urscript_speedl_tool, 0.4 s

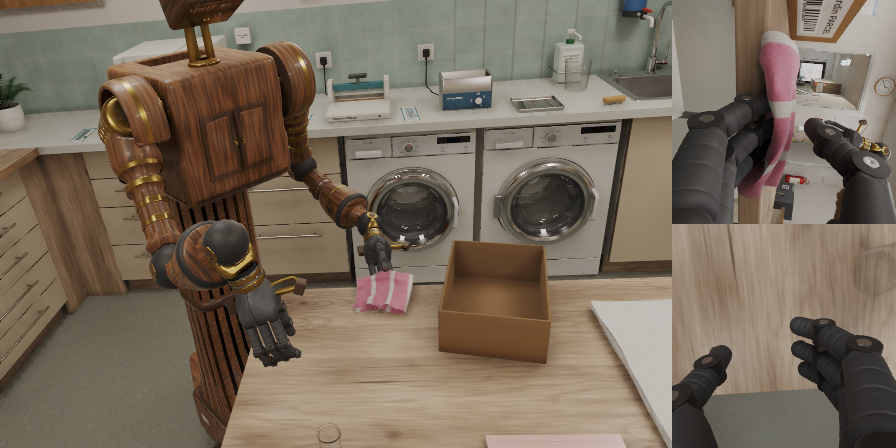R -152 662 790, 30 95 -4, -7 -2 -100, 54, tips 0 -57 145, 23 14 146, 0 14 147, -23 19 146. L 57 806 1227, 11 11 -99, 0 -99 -11, 18, tips 0 28 147, 23 -13 147, 0 -8 147, -23 -13 146. Camera 827, -4 47 88, 100 9 0

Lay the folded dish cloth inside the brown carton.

speedl(in_tool([0.000, 0.000, 0.000, 0.00, 0.00, 0.00]), a=5) # right
rq_move(146) # right
set_thumb([0.000, 0.000, 0.000]) # right
set_index([0.000, 0.000, 0.000]) # right
set_middle([0.000, 0.000, 0.000]) # right
set_ring([0.000, 0.000, 0.000]) # right
speedl(in_tool([0.000, 0.000, 0.000, 0.00, 0.00, 0.00]), a=5) # left
rq_move(254) # left
set_thumb([0.000, -0.026, -0.005]) # left
set_index([0.000, 0.006, -0.001]) # left
set_middle([0.000, 0.012, -0.005]) # left
set_ring([0.000, 0.005, 0.000]) # left
